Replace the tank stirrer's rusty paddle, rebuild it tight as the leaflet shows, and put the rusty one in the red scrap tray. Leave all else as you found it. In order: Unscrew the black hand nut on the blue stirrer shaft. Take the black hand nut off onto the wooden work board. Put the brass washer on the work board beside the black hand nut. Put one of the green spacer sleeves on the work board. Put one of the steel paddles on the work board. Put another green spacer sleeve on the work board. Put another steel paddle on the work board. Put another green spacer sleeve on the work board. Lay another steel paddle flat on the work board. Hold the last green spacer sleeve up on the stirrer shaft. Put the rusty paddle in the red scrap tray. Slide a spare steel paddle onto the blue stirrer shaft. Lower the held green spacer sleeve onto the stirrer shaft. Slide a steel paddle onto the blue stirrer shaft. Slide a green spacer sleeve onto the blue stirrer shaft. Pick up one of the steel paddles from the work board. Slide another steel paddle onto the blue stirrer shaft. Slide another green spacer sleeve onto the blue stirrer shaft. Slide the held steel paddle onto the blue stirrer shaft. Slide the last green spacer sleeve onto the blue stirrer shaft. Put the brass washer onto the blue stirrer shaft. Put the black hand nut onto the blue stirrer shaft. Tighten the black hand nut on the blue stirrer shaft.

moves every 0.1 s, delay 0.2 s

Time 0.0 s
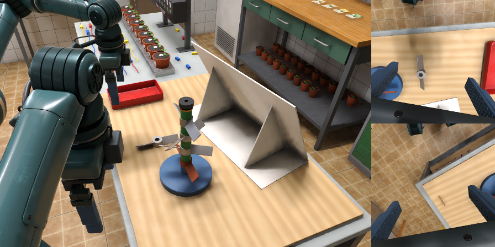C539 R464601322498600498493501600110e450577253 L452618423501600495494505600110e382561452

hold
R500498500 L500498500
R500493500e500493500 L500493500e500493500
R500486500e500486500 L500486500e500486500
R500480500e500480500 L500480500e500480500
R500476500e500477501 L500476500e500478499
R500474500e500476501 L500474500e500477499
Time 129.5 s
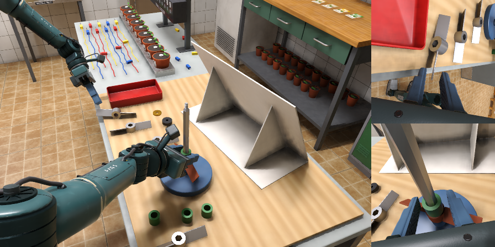C539 R505643387553549569579501438044e452575289 L422654455547573450513439422023e358554461

L500501499499500500503
L501503497498500500496
L502506495497499500500
L503507495497499500491
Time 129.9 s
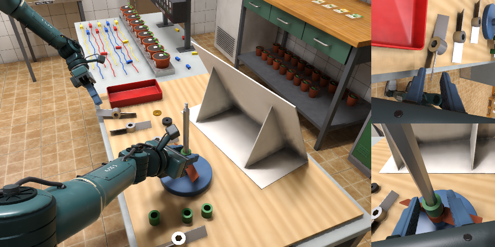C539 R505642387553549569579501438044e452575289 L422654454547572449513438423025e358555461

L503507495497499500500
L503506495497500500500
L503506495498500500500
L503506495499500500497
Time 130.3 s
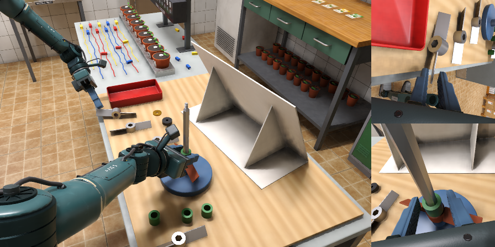C539 R505643387553549569579501438044e452575289 L423657452548570447513434426016e360558462

L503505497
L502503499
L501502500
hold
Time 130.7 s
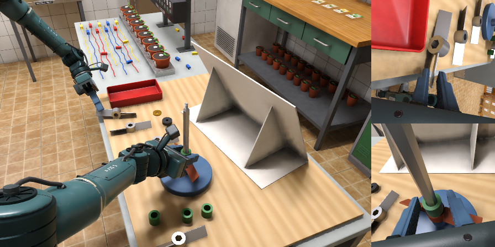C539 R505643387553549569579501438044e452575289 L424659450548569446513433427013e362559462

hold
hold
L500499500500500500496
L501499499500500500495
hold
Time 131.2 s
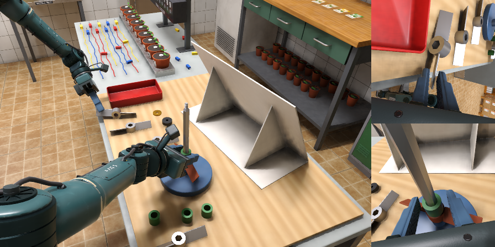C539 R505643387553549569579501438044e452575289 L424659450548569446513433427007e362559462

hold
L500500500500500500493
hold
hold
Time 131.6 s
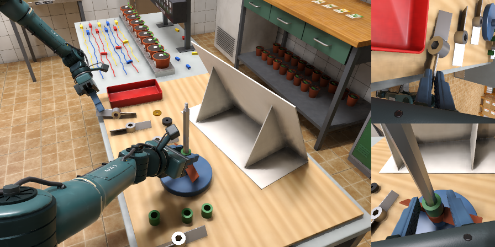C539 R505643387553549569579501438044e452575289 L425659450548569446513433427003e362559462

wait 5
L500498500
L500496500
L500494500
L501492500
L501490499
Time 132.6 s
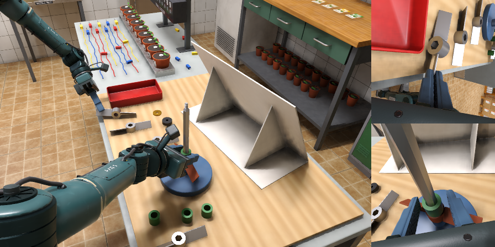C539 R505643387553549569579501438044e452575289 L425657450548570446514434426002e361558462

L502488499
L501487500
L500488500
L499490500
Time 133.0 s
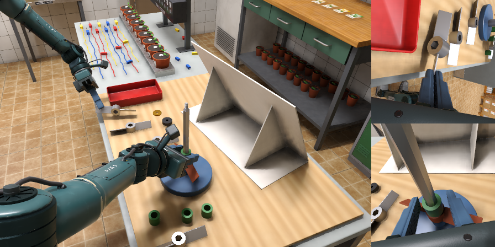C539 R505643387553549569579501438044e452575289 L425654450548570446514434426002e359556462

L499492500
L499495500
L500498500500500499500
hold
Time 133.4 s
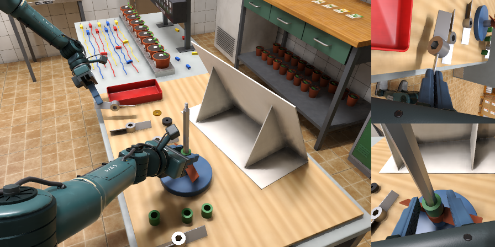C539 R505643387553549569579501438044e452575289 L425650450548569446514434427002e357554461

hold
L501499500502500499500
L501499500505501499500
L501498500508502499500
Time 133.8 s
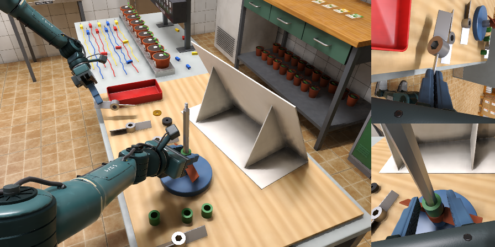C539 R505643387553549569579501438044e452575289 L425650450548570447513434426002e357553461

L501499500510502499500
L502499499511502498500
L502498499511502498500
L501498500511502499500
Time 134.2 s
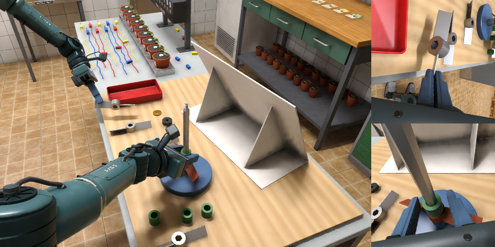C539 R505643387553549569579501438044e452575289 L425650450548575454511443418002e355550460

L501499501511502499500
L502499500511502498500
L502498500511502498500
L501498501511502498500
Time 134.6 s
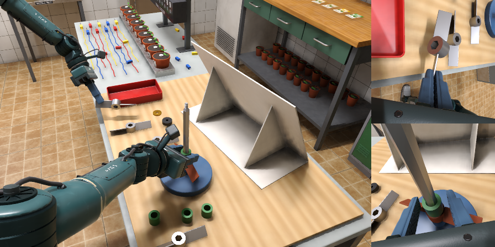C539 R505643387553549569579501438044e452575289 L426650450548581466507457410002e353547459

L501499500511502499500
L502499500511502499500
L502499500512502499500
L502500500512502498500
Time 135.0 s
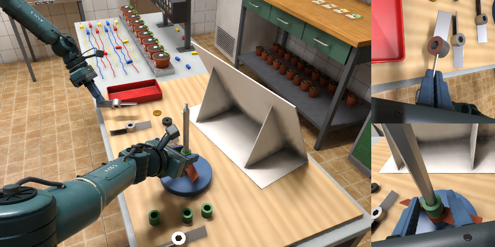C539 R505643387553549569579501438044e452575289 L426650451548585478504472404002e354543459

L502500500511502498500
L502500500511503498500
L502501500511502499500
L503501500511502499500
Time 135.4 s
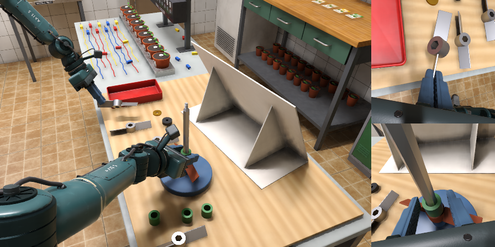C539 R505643387553549569579501438044e452575289 L427651451550586491501489401002e358539458

L503501500511502499500
L503501501511503498500
L502501501512502498500
L502502500511502499500e528494496
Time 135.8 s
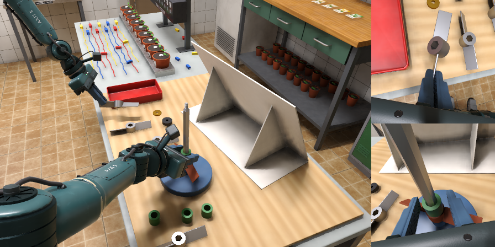C539 R505643387553549569579501438044e452575289 L428652452551586504497506400002e368534458

L502502500511502499500
L503502500511502499500
L502502500512502498500
L501503500512503498500
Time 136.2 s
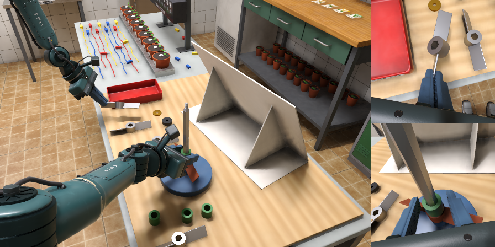C539 R505643387553549569579501438044e452575289 L429653453552584516495522403002e379532456

L501504500511502498500
L502504500511502499500
L502504500511502499500
L502503500511502498500
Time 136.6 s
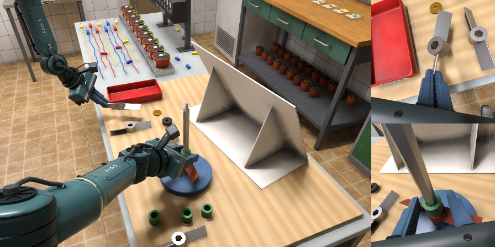C539 R505643387553549569579501438044e452575289 L430655454555579528492538408002e384536457

L502503500511502498500
L502504500511502499500
L502504500511502499500
L502504500512503498500
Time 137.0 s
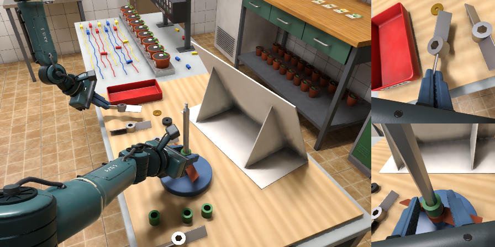C539 R505643387553549569579501438044e452575289 L431656454557572539490553416002e385543459

L502504500512503498500
L502505500511502498500e477532507
L502504500510502498500e467535506
L501504500508502499500
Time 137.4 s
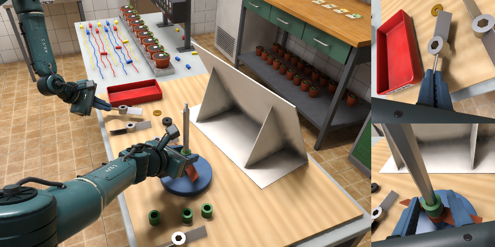C539 R505643387553549569579501438044e452575289 L432658455560564548488567426002e379554462

L501502500506501499500
hold
hold
hold
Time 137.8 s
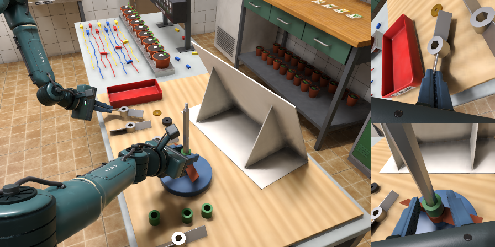C539 R505643387553549569579501438044e452575289 L432660455561558554488574434002e369564463

hold
L500501500
L500503500
L500504500
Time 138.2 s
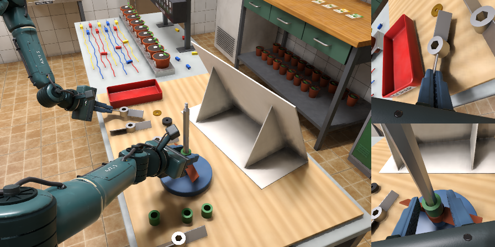C539 R505643387553549569579501438044e452575289 L432660455561558554488574434002e369564463

L499504500
L500504500
L500504500
L500503500e490509499
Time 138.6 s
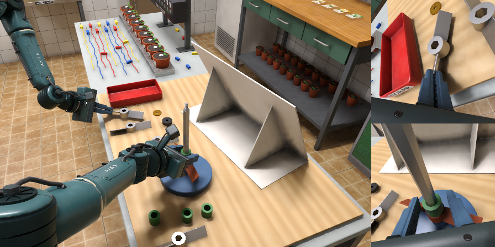C539 R505643387553549569579501438044e452575289 L432662455561558554488574434002e366567462

L500502500
L499502500
L500501500500500500515
L500501500500500500507
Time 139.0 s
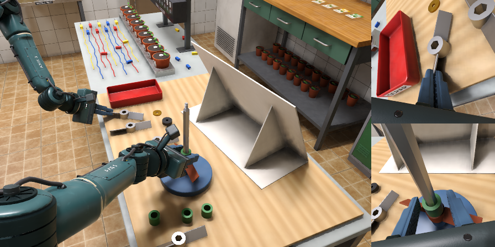C539 R505642387553549569579501438044e452575289 L432663456561558554488574434002e363570462

hold
hold
hold
L500499500
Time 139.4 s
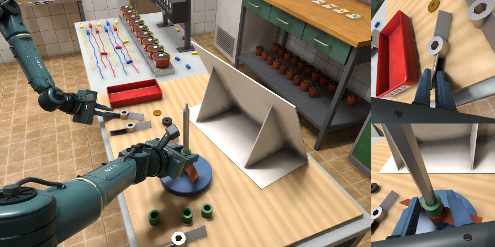C539 R505643387553549569579501438044e452575289 L432663456561558554488574434009e363570462

hold
L500499500
L500499500
L499498499
L498497499
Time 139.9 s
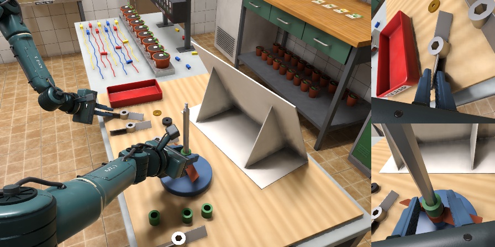C539 R505643387553549569579501438044e452575289 L432663456561558554488574434009e364569462

L497496497
L496494496
L494493495
L493492494
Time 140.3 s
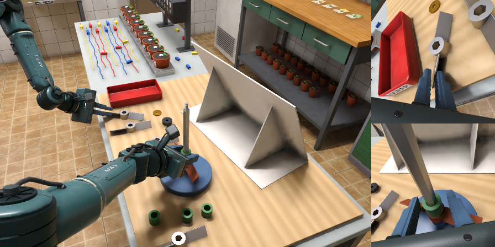C539 R505643387553549569579501438044e452575289 L431661455561558554488574434009e367566463

L493493494e508490500
L493493494
L493494495
L495496497
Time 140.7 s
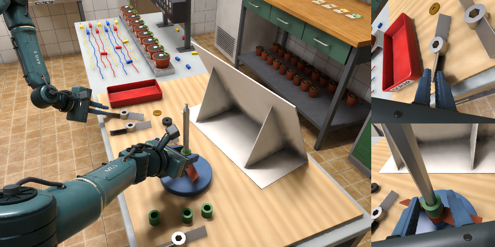C539 R505642387553549569579501438044e452575289 L428658452561558554488574434009e372561463

L498498499
hold
hold
R499500500500500500493
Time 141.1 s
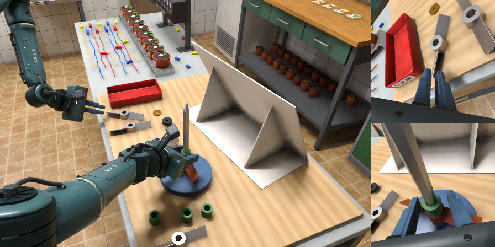C539 R505643387553549569579501438044e452575289 L427657451561558554488574434009e374559463

R499500500500500500489
hold
R500500500
R500500500500500500467
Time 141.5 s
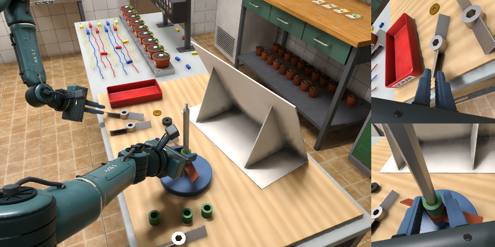C539 R504643387553549569579501438033e452575289 L427657451561558554488574434009e374559463

hold
hold
hold
hold
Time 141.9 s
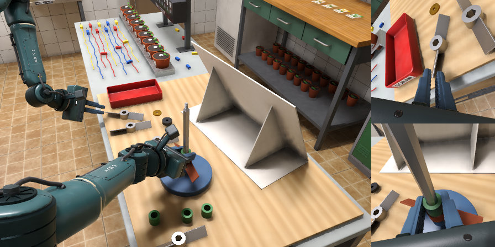C539 R504643387553549569579501438026e452575289 L427657451561558554488574434009e374559463

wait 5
R498499499
hold
R499499499
hold
hold
R499498499 L500495499e504494499
R499496499 L500488499500500500505
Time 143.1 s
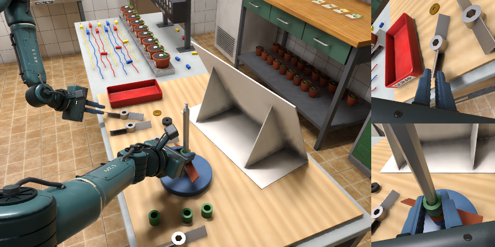C539 R504642387553549569579501438026e452575289 L427657451561558554488574434009e374559463

R500494499 L500481499
R500492500 L501477498499501500505
R500488500 L505477497496501499500
R500484500 L509480495493501498503
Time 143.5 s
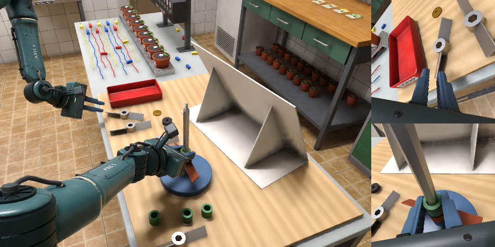C539 R504641387553549569579501439026e453573288 L427651451561558554488574434015e382549461

R499480499 L512485493490501497500
R499477498 L513489491488502497504
R498475498 L513491491488502497500
R498473499 L513491490488502497503
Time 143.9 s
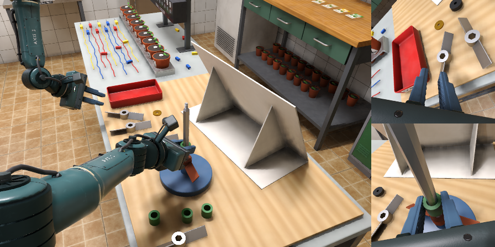C539 R504634387553549569579501438026e454566288 L431644448564562546489566426022e387536457

R498473499 L513491490488503497500
R497474499 L513492491488503497504
R497474500 L514492491487502497500
R497474500 L514491491487502497503
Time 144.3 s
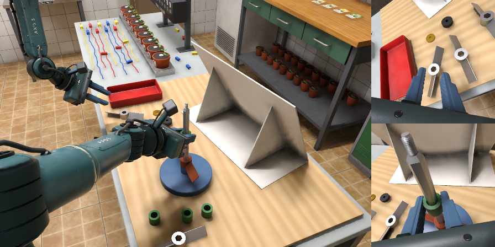C539 R504623387554549569579501438025e454556287 L437640444568566532488553416029e386529454

R497474500 L514490491488503497500
R496475500 L513491491488503497504
R497475500 L513491490488502496500
R497475501 L513491490488502496503
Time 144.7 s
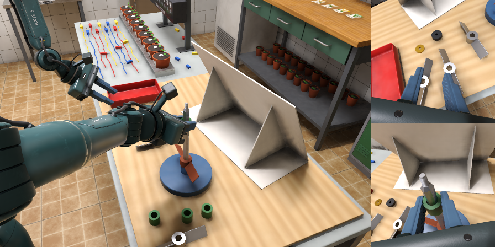C539 R504613387554549569579501438025e452546287 L443637439572568517487537408036e381526454

R497474500 L513491490487502497500
R497474501 L513491491487502497504
R497475501 L513490491488502497500
R498476500 L512490491488503497500
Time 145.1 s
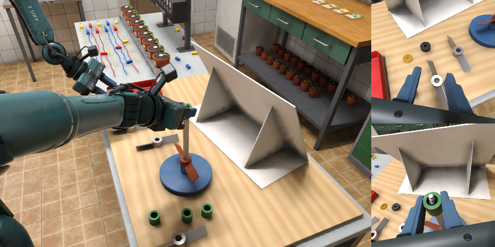C539 R504602387554549569578501438025e450537288 L449633434575566501486518403043e373529455

R502481499 L510492493491502497500
R502487500 L508495495494501498500
R501493500 L504497497
R501497500
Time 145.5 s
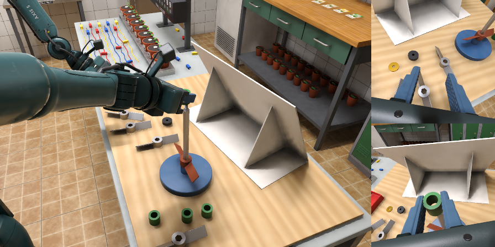C539 R503594387553549569579501439025e447529288 L453629431578562491484506402043e367533457

hold
hold
R499499498 L504501495499501499500
R498498495 L509501489497502499500
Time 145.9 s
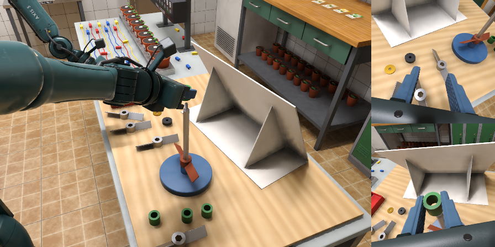C539 R504593387553549569579501438025e446529289 L454629430578562490484505401043e367533457

R498498490 L515502483496504499500
R498499486 L519503478495505499500
R498500483 L521504475495506499500
R497500482 L522503475496506499505
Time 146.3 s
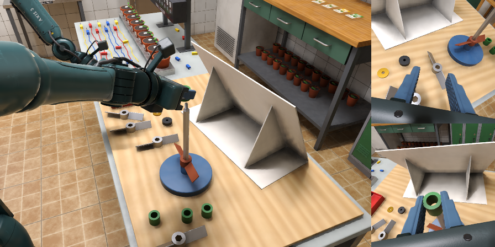C539 R503592384553549569579501438025e447528284 L458629425578560484480501402043e369539460

R496501484 L522503477496506499500
R496501486 L521503480497506499497
R497501487 L520503482497505499500
R497501487 L519503481498506499500
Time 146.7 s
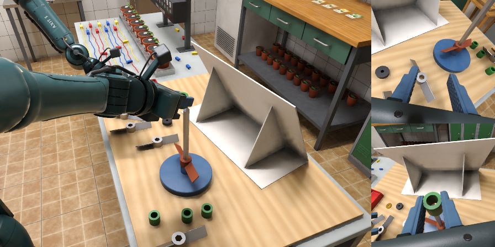C539 R501593376553549569579501438025e448528277 L468631414577558473470495405044e376548461

R497500486 L518503480498506500500
R496501485 L519504479499507500500
R497501484 L521505477500508500500
R497501486 L519506479500508500500
